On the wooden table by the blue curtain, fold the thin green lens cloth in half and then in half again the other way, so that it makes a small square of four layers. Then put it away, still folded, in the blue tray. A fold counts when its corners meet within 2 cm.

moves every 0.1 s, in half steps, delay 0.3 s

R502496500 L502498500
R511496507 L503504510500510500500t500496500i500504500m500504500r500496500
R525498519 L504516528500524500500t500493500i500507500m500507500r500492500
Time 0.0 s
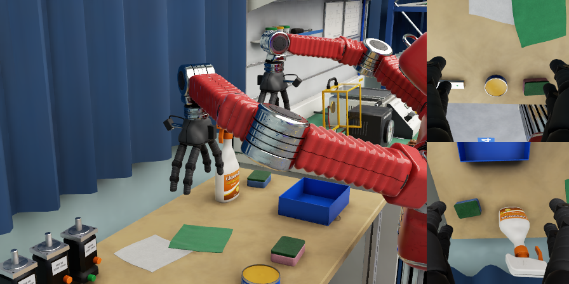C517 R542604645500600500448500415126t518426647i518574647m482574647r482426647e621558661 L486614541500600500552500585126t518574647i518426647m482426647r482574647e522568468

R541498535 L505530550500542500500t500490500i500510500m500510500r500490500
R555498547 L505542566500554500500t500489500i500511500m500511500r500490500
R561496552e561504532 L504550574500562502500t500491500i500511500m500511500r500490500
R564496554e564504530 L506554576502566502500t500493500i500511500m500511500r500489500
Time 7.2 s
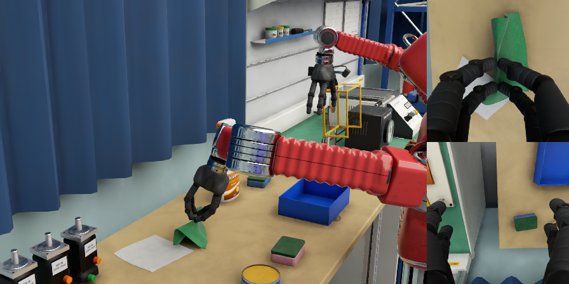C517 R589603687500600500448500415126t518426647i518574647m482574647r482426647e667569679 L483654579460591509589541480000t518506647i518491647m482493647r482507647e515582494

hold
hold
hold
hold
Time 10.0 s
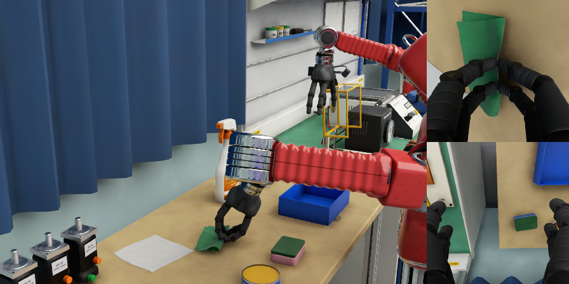C517 R589603687500600500448500415126t518426647i518574647m482574647r482426647e667569679 L504667575458590510588543480000t518506647i518491647m482493647r482507647e514586493

L504494497t500517500i500485500m500484500r500516500
L502492498t500510500r500511500
L502492500i500495500m500495500
L504494499
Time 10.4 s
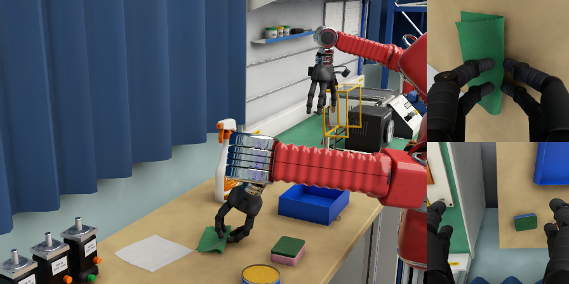C517 R589604687500600500448500415126t518426647i518574647m482574647r482426647e667569679 L505667575459591510588542480017t518517646i518485646m482485646r482515646e514586493

L506492497
L510486497
L512478496500498498500i500499500m500499500r500501500
L510472497505484493500
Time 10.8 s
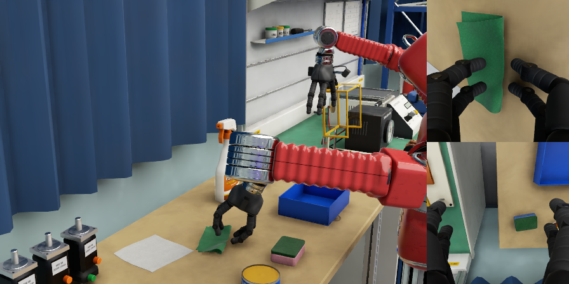C517 R589604687500600500448500415126t518426647i518574647m482574647r482426647e667569679 L505666574459591510588542480031t518523646i518477646m482477646r482523646e514586493

L508470497513466488500
L504468499517446480500
L502470500521432473500
Re500498500 L500468500519422473500e501496496
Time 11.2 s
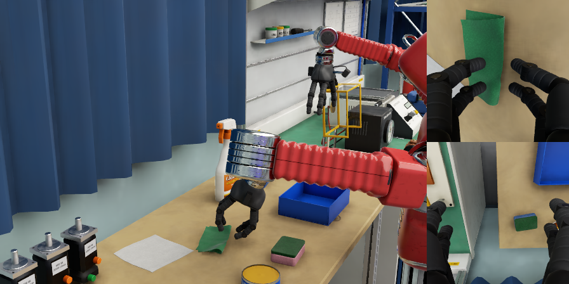C517 R589604687500600500448500415126t518426647i518574647m482574647r482426647e667569679 L507662574461592509591540489031t518523646i518476646m482476646r482524646e514584492

L496470501517420474500e501496504
Re502494498 L490470503513420474500e501498504
L486474502511418474500e501498504
L480478503507418475500
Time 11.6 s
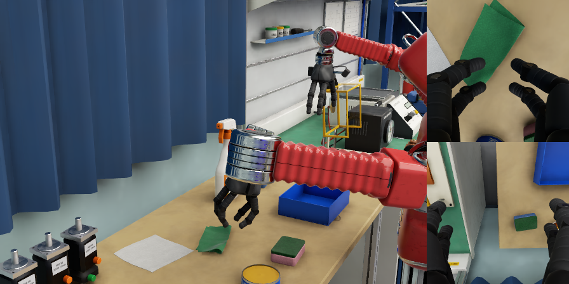C517 R589603687500600500448500415126t518426647i518574647m482574647r482426647e667569679 L507656574475597506589521542031t518523646i518476646m482476646r482524646e514584490

L476480505503422477500
L480488505500436482500
L486492502498452488500
L492494501499474494500
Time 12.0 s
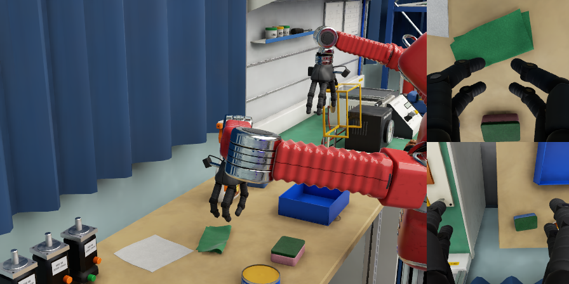C517 R589604687500600500448500415126t518426647i518574647m482574647r482426647e667568679 L504651575492600502549502587031t518523646i518476646m482476646r482524646e514583491

L498496500500492498500
hold
hold
L494512501
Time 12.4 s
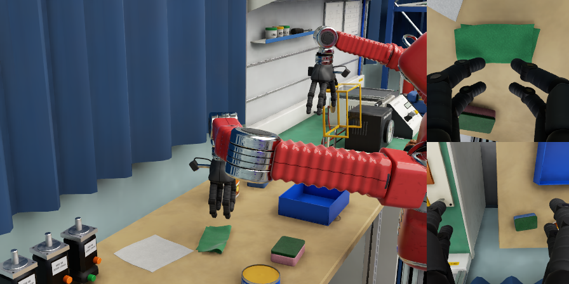C517 R589604687500600500448500415126t518426647i518574647m482574647r482426647e667568679 L501650575500600500521500598031t518523646i518476646m482476646r482524646e514584494

L486528500
L480542501500498500500
L480550501
L486552500
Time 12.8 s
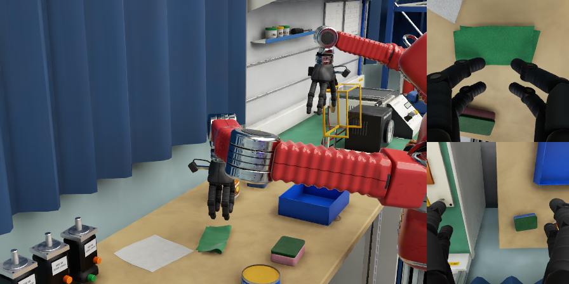C517 R589603687500600500448500415126t518426647i518574647m482574647r482426647e667568679 L500652575500600500522500598031t518523646i518476646m482476646r482524646e514585495

L492550499
L498536500
L500524500
L502516500
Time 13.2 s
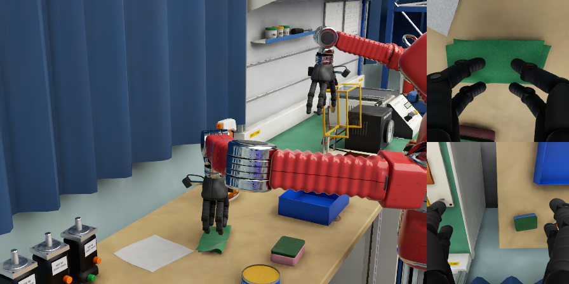C517 R589604687500600500448500415126t518426647i518574647m482574647r482426647e667568679 L496663576500600500521500598031t518523646i518476646m482476646r482524646e514591496

L502512498
hold
Lr500500501
Lt500499501i500501501m500500501
